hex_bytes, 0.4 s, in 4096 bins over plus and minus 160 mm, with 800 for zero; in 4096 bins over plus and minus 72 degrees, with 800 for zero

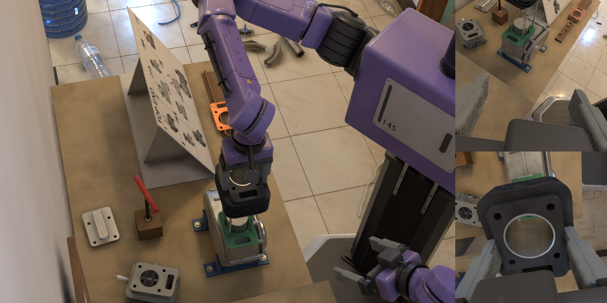R 90 1240 850, 0 100 0, 97 0 26, 74. L 312 1238 664, -53 59 61, 75 0 66, 94. Base. Camera 1592, 4 80 60, 100 -5 0

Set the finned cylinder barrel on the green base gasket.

8078038DB800800800530800800800800800800000800800800
